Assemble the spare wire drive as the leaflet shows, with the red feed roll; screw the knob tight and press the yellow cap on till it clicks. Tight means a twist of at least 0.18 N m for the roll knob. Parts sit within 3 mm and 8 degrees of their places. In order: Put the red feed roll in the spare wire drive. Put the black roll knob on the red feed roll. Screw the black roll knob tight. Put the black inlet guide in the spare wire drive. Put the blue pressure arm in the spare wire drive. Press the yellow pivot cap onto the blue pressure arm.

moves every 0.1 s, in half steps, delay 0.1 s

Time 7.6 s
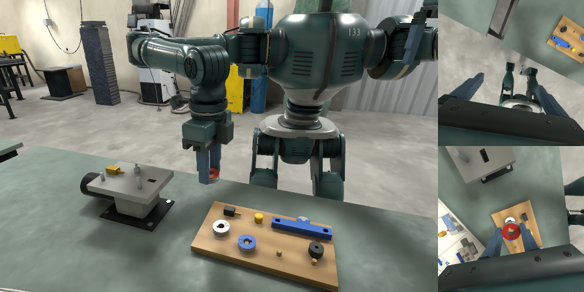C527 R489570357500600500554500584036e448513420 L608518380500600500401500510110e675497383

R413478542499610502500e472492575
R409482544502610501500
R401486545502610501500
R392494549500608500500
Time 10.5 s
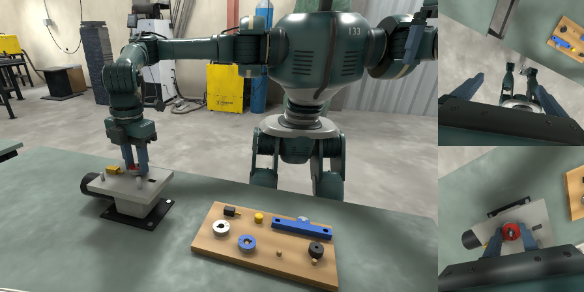C527 R446579377500600500588500453036e439516451 L608518380500600500401500510110e675497383

R503512500500500500510
hold
hold
R501498498
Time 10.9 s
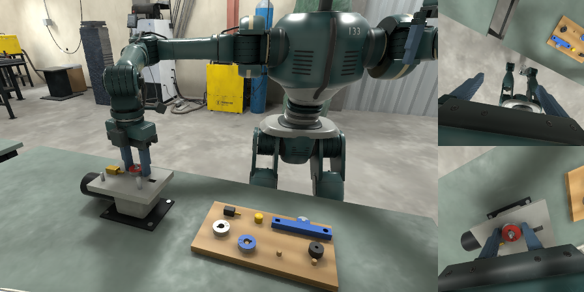C527 R446580377500600500588500453045e439516451 L608518380500600500401500510110e675497383

R501484498
R503462497
R516440493500498500500
R540432483500494500500
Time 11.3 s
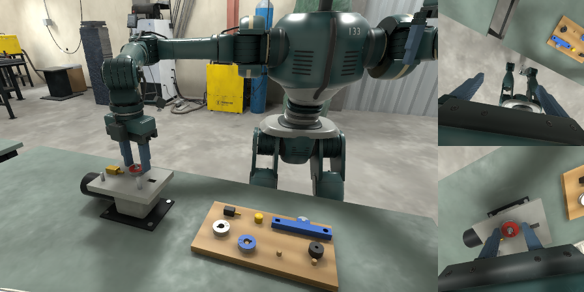C527 R446575377500600500588500453046e439516451 L608518380500600500401500510110e675497383

R575446466500490500500
R603468453500486500500e509484432 Le500500500
R619484447500482500500
R620492449500480500500
